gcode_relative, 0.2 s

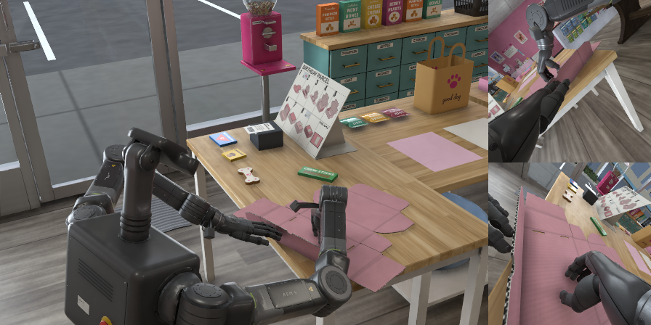R 681 -20 777, 0 0 -100, 62 79 0, 28, tips 15 25 124, 21 67 125, 4 69 125, -12 71 122, -28 73 110. L 475 77 778, 17 -11 -98, -84 50 -20, 29, tips 56 -104 74, 27 -143 96, 4 -153 102, -17 -145 96, -39 -120 89. Base. Camera -402 -910 1738, 60 67 -45, 73 -69 -5

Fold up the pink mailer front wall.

T1 G91 G1 X-0.5 Y-0.5 Z-1.1 A0.0 B0.0 C0.0 S13.1
T1 M100 (thumb) 0.0 -1.3 1.2
T2 G91 G1 X8.5 Y1.4 Z8.6 A2.7 B4.1 C0.3 S29.4
